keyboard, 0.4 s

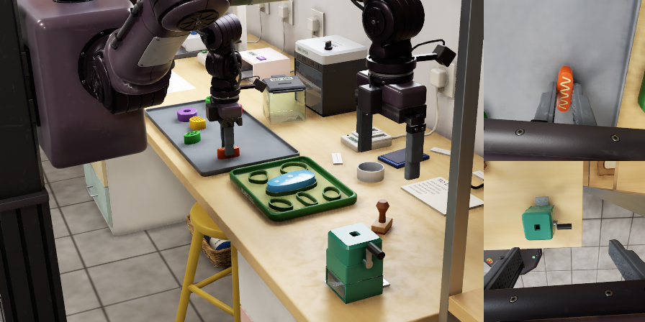R 198 450 1050, 0 100 0, 42 0 -91, 110. L -61 686 1687, -1 100 0, 28 0 -96, 18. Base. Camera 713, -2 39 92, 100 4 0

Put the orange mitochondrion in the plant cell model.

L> d1 r17 s1 x9
